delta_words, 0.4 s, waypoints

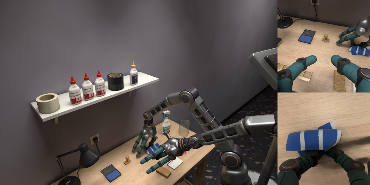R 84 1191 1363, 1 100 0, -83 1 -56, 0, tips 0 -14 233, 37 145 221, 0 15 235, -37 145 221. L 118 947 1025, -64 64 43, 56 0 83, 41, tips 0 36 232, 37 -165 206, 0 -33 235, -37 -165 206. Camera 2103, 0 42 91, 100 1 0

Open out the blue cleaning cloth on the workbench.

R left 1 up 29 away 1t500509497i500485508m500486494r500485508 L right 2 down 6 away 3 tipaway 1 cw 7 open 1t500500499i500500500m500500500r500500500
